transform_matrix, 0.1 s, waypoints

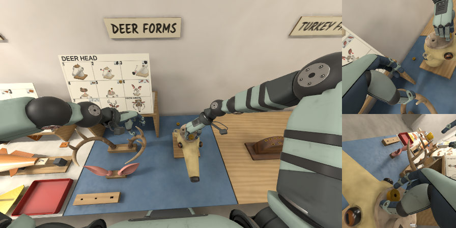R 427 -125 238, 0 0 -100, -13 99 0, 21, tips 21 15 105, 18 62 105, 5 36 63, -8 34 55. L 411 118 352, -11 -23 -97, -90 43 0, 41, tips 13 -13 105, 20 -66 105, 5 -66 105, -8 -34 55. Base. Head -3 48. Camera 133 -4 749, 66 -4 -75, -5 -100 0
right matrix: -0.991 -0.133 -0.003 0.427 -0.133 0.991 -0.001 -0.125 0.003 0.000 -1.000 0.238; gripper: 0.021; thumb: 0.021 0.015 0.105; index: 0.018 0.062 0.105; middle: 0.005 0.036 0.063; ring: -0.008 0.034 0.055
left matrix: -0.412 -0.905 -0.108 0.411 -0.874 0.426 -0.234 0.118 0.258 -0.002 -0.966 0.352; gripper: 0.041; thumb: 0.013 -0.013 0.105; index: 0.020 -0.066 0.105; middle: 0.005 -0.066 0.105; ring: -0.008 -0.034 0.055
base: 0.000 0.000 0.000
head: -0.054 0.841

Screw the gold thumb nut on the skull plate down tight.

right matrix: -0.989 -0.148 0.001 0.435 -0.148 0.989 -0.002 -0.121 0.000 -0.002 -1.000 0.238
left matrix: -0.408 -0.907 -0.108 0.412 -0.876 0.422 -0.235 0.118 0.259 -0.001 -0.966 0.352; thumb: 0.012 -0.012 0.105; index: 0.019 -0.066 0.105
